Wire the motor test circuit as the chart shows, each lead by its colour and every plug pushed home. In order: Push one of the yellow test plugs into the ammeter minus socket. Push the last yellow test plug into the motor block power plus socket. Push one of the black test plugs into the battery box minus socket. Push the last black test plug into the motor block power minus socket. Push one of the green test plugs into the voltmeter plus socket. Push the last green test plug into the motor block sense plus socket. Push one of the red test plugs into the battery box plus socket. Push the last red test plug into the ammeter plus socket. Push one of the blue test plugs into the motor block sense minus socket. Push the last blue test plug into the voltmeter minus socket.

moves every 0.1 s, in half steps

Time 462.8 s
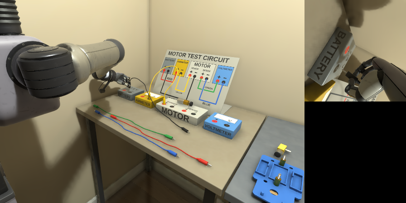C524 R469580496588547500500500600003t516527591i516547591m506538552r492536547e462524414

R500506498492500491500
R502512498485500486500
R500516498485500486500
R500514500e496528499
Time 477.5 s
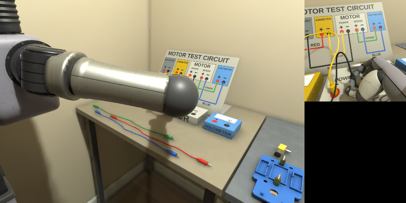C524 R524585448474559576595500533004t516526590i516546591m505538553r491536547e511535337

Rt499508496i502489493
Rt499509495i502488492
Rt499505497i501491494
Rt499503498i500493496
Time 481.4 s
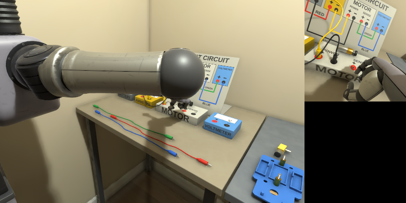C524 R525584425480592533586500551014t514521591i514558591m505536562r492534555e509521327

R481502463459482477500
R484502464461482476500
R484502464461482474500
R483504462463482474500
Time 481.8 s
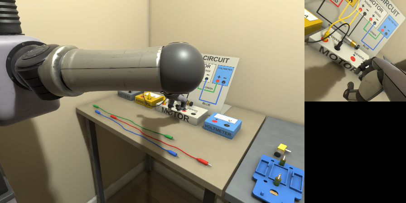C524 R523585418492599510580500560014t514521591i514558591m505536562r492534555e509518327

R481502463463484472500
R481504463465484472500
R480504465465484472500
R482506465467482471500e502498512
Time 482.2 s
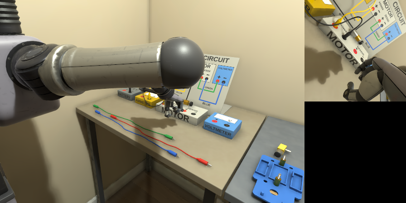C524 R521586411509599490574501567014t514521591i514558591m505536562r492534555e509516329

R482506465466482469500e504498510
R481506463466482469500
R481508463468484467500
R481508463468484467500
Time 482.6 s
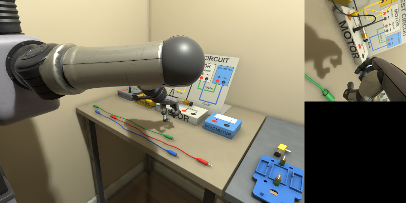C524 R519587404528592474567501574014t514521591i514558591m505536562r492534555e510516331

R482510465470484467500
R481514463472484468500
R481520463477486472500
R482528469484490480500
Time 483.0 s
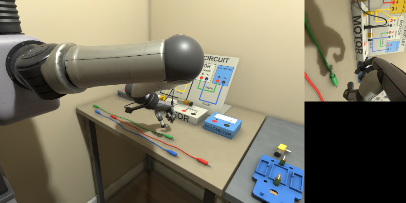C524 R517589398545582465561501579014t514521591i514558591m505536562r492534555e511516335

R486534476
R492528487
R495516495
hold
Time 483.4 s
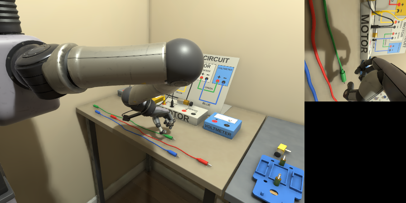C524 R516594395550579463559501581014t514521591i514558591m505536562r492534555e511517337

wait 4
R498498502
hold
hold
R500512502502502500500
R503524504e502516512
R502532502
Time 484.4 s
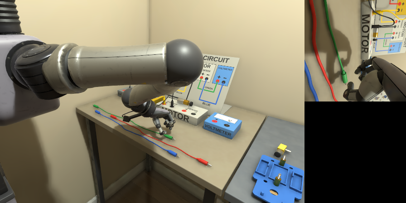C524 R516595395549579463559500580014t514521591i514558591m505536562r492534555e511518338

R500530500500502500500
R500524500
R500520500
R500514500
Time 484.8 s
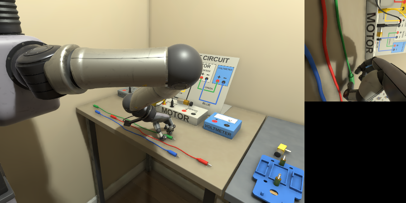C524 R516600396549579463560500580014t514521591i514558591m505536562r492534555e512520340

R500508500
hold
hold
Rt500504500i500496500
Rt501505500i501495500
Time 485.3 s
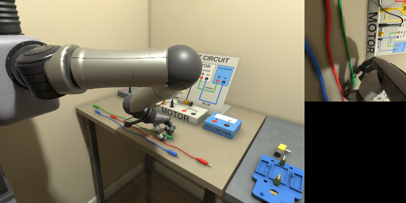C524 R516601395549579463560500580013t514521590i514557591m505536562r492534555e512521341

hold
Ri501495500
Ri500495500
R498500500t500501500
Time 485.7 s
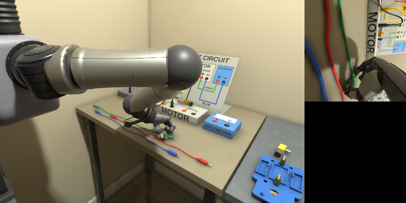C524 R516601396549579463560500580006t514526590i515552591m505536562r492534555e512521341

Rt500502500i500496500
Rt500503500i500496500
Rt500503500i500498500
R498500500t501503498i501496498m500500499r500500499
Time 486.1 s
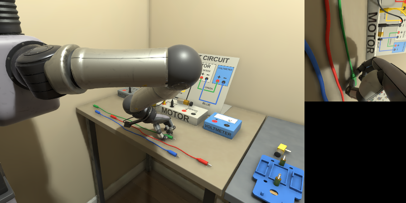C524 R516601396549579463560500580003t514527591i515549592m506536562r492534555e512521341

R498498500t502509495i502491495m500500497r500500498
Rt502513493i503487492
Rt501508496i502492495m500500497r500500497
R498490500t500504498i501495498m500500497
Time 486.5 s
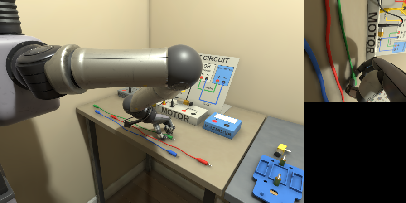C524 R516601395549579463560501580002t515528590i516548591m506536559r492534553e512521341

R498476500r500500498
R502460498502502502500i500495497m500500497r500500498
R504448497507506507500t500506498i500493497r500500498
R508446497515512516500
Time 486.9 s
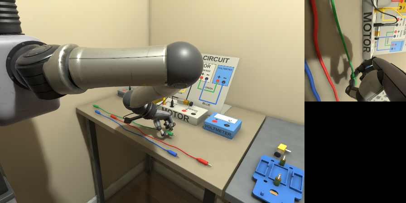C524 R516596395547580463561500579002t515527590i516548591m506536556r492534550e511518337

R513448494520518523500m500500498r500501498
R521454494525522526500
R532462498529524527500
R539468501531524527500t501507497m500501498r500501498
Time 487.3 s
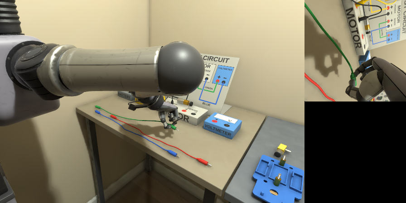C524 R519588394531590470570500572002t514527590i515548592m506536554r492535549e508518324

R543474505531524527500
R548476506531524527500
R548478508533524525500
R548480508535524524500
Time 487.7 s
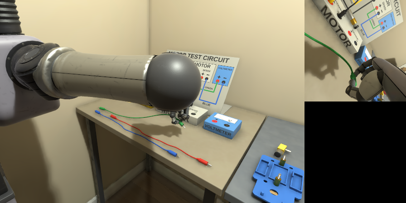C524 R527585396513598484579500561003t514527590i515548592m506537553r492535547e505521316

R548482506536524522500
R548484506536524520500
R548484508536524520500
R548484510538524518500
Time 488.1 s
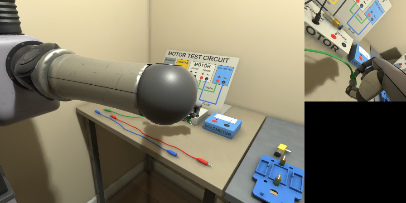C524 R534582398499600503587499549003t514527590i515548592m506537553r492535547e503524311

R550484509538524518500
R548486508537524516500
R548486508539524513500
R546488510539524513500
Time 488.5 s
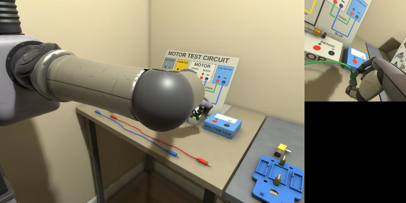C524 R541580400491597523592500538003t514527590i515548592m506537553r492535547e501525309

R545488512541524511500
R545488514541524511500
R545490514540524509500
R545490514540524507500
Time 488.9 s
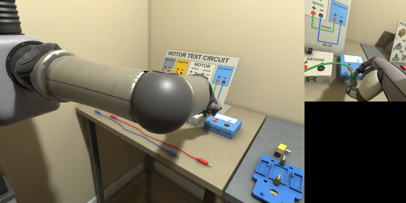C524 R550578403489587548597499523003t514527590i515548592m506537553r492535547e501526309

R544490517541524505500
R542490521541526505500
R541492525541526503500
R537498528539522501500
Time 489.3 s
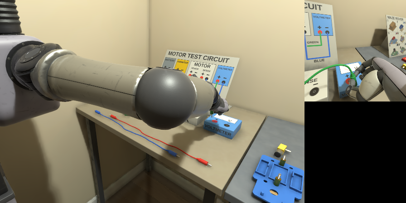C524 R558576407495573569600499508003t514527590i515548592m506537553r492535547e503525311

R536508530535518500500
R530520529525514502500
R521530525514508502500
R511530518
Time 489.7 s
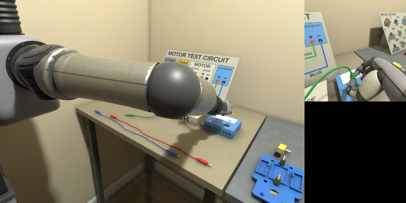C524 R563578411501562579600499500003t514527590i515548592m506537553r492535547e506524317

hold
R501508504
hold
hold
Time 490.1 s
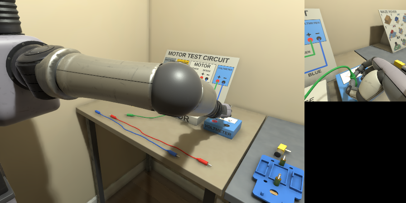C524 R564581413501560580600499499003t514527590i515548592m506537553r492535547e507525319

hold
R499506504501500496500
R497512509503500491500
R497516509
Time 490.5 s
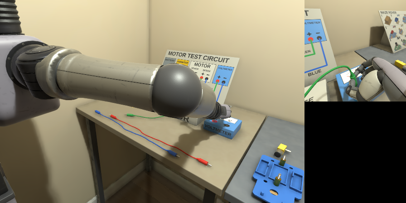C524 R564583414503560580600497499003t514527590i515548592m506537553r492535547e507526320

R497514507
R498510502502500498500
R498508500
R498508498
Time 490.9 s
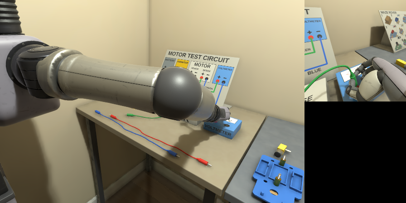C524 R564585414504559581600495499003t514527590i515548592m506537553r492535547e507527321

R497506496
R497506494
R499506492
R499506494
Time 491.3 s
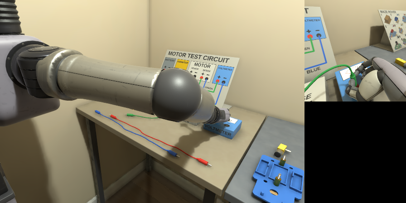C524 R564586413504559581600495499003t515527590i515548592m506537553r492535547e507528320

Ri502493495r500501500
Rt501509497i502491495
Rt501510496i502490494
Rt501512495i502489493
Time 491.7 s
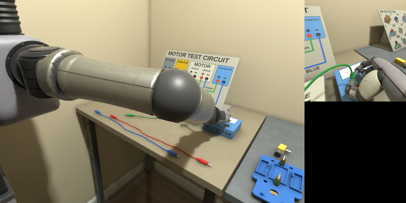C524 R564586413504559581600495499003t516527591i516547591m506537553r492536547e507528320

Rt501513494i502488492
R498506502t501519490i503484488
R498514502t501520488i504483487
R498520500i504482487
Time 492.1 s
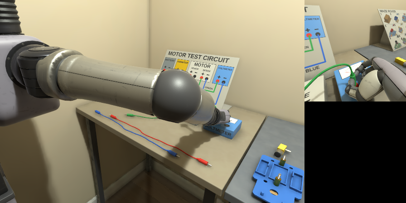C524 R565587413504559581600495499003t516527591i516547591m506537553r492536547e507528321

R498522500t501520488
R498524500
R498524502
R498520502
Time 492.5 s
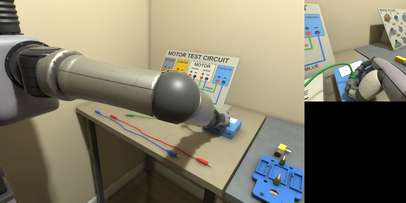C524 R565589413504558581600495499002t517527591i516547591m506537553r492536547e507529321

R498520502
R498522502
R498520502
hold
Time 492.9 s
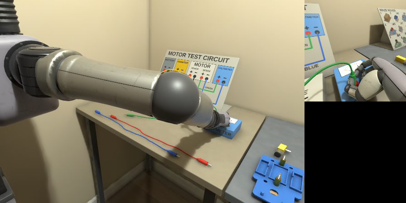C524 R565589413504558581600494499002t518528590i516547591m506537553r492536547e508530322

hold
R498510500
R498502500t499516492i502486492
R498500500t500506498i501495498
R498498502t500499500i500501500
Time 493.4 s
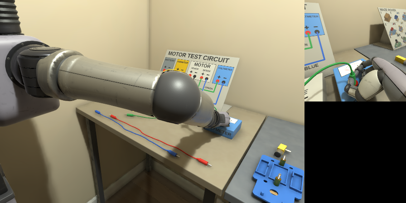C524 R565589413504559581600495499002t518527591i516547591m506537553r492536547e507529321

R498496502t500497500i500502500
R498494500t500496500i500503500
R496486487t500496500i499504500
R494478467500498500500t498494500i498509500m500499504r500499504
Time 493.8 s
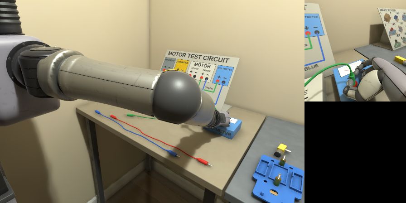C524 R564588411504559581600495499009t518523590i516551591m506537553r492536547e507529320

R492468443498492500500t497497500i498507500m500498506
R482464432494484501500m500498506r500499504
R458470457492474501500t498500500m500500505r500499504
R428482492490464502500m500501504r500499504
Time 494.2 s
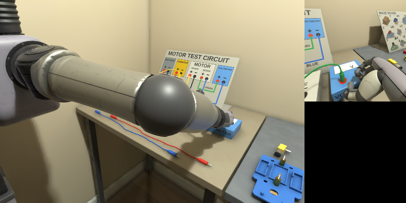C524 R562584402498561579600496506013t515521590i514557591m506535559r492535552e502528310

R407496524490456500500t499500500r500499504
R395502541487454498500
R393506547487452496500
R391506552485452497500
